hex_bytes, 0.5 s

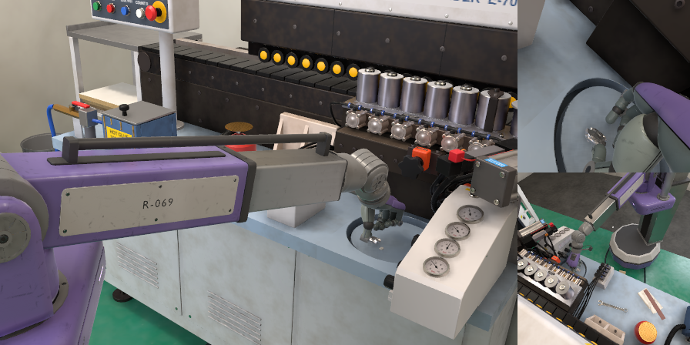R 263 630 1065, 1 100 0, 58 -1 81, 14, tips 17 25 104, 17 71 105, 7 37 86, -8 31 78, -18 32 70. Camera 669, 1 41 91, 100 -2 0

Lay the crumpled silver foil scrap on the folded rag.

8007FE8A9800800800D8A800800800800800800800800800800800800800800800
